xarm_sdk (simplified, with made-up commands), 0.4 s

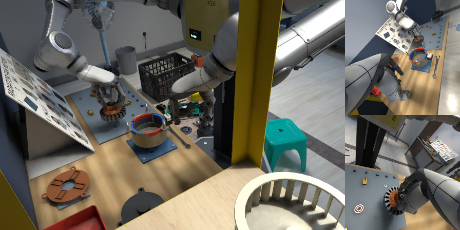R 573 -18 89, 0 0 -100, -70 71 0, 25, tips 15 28 134, 26 70 135, 6 70 135, -11 47 60. L 550 321 165, 0 0 -100, -58 82 0, 31, tips 13 -18 134, 16 -83 135, 7 -47 80, -11 -44 71. Base. Camera 930 704 553, -53 -63 -56, -72 69 -8
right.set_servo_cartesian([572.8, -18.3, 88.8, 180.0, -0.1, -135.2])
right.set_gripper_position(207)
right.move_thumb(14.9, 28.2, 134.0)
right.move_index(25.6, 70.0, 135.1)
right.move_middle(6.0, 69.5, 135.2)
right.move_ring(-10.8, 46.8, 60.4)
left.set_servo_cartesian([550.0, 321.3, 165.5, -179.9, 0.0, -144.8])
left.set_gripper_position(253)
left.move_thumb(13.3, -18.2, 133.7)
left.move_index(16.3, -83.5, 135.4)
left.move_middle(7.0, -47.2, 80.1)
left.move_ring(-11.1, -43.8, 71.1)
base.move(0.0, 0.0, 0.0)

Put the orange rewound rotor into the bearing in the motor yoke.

right.set_servo_cartesian([572.2, -18.3, 100.6, 179.9, -0.1, -135.2])
right.set_gripper_position(87)
right.move_thumb(16.9, 57.2, 124.0)
right.move_index(23.5, 55.3, 130.4)
right.move_middle(5.7, 55.0, 129.2)
right.move_ring(-10.8, 46.9, 60.4)
left.set_servo_cartesian([549.8, 321.3, 165.6, -180.0, 0.1, -144.8])
left.set_gripper_position(251)
left.move_thumb(13.5, -18.3, 133.7)
left.move_index(16.5, -83.4, 135.4)
left.move_middle(6.2, -46.6, 79.9)
left.move_ring(-11.1, -43.2, 70.5)
